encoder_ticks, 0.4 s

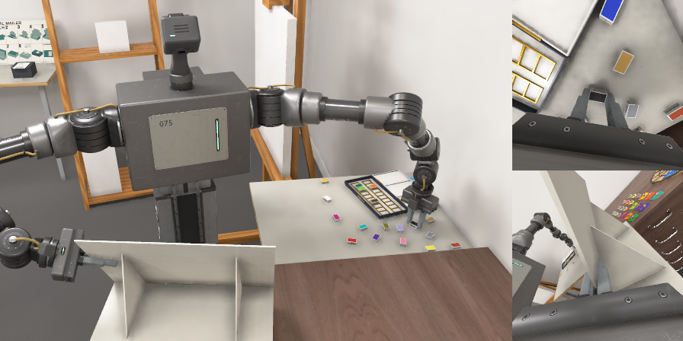R joints 83 82 -103 125 -11 31 -84, 418 -247 1065, 18 95 -27, 81 -30 -50, 3. L joints 102 51 131 83 41 12 66, 233 735 817, 0 0 -100, 92 40 0, 29. Torso joints 756. Base. Camera 1306 -180 1798, -82 26 -51, 30 95 0
2991,2976,878,3465,1927,2405,1096,3,3207,2631,3536,2997,2509,2190,2802,29,756,0,0,2048

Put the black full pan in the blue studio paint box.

2987,2977,878,3466,1938,2408,1097,0,3299,2638,3475,3067,2499,2188,2843,24,755,0,0,2048
